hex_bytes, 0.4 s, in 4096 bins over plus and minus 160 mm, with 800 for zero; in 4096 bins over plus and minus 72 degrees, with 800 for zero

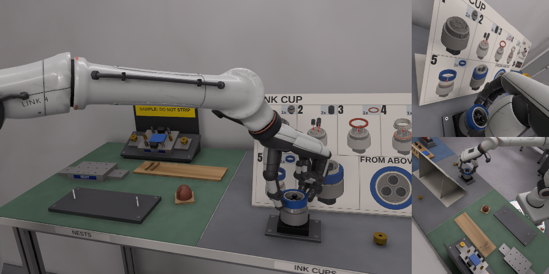R 172 384 675, 5 100 -2, 89 -3 46, 52, tips 21 29 176, 34 101 178, 9 102 178, -15 61 79, -31 60 72. Camera 1350, -2 33 94, 100 6 0

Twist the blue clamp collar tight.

7E981082180E7F99C9BB1800800800800800800800800800800800800800800800
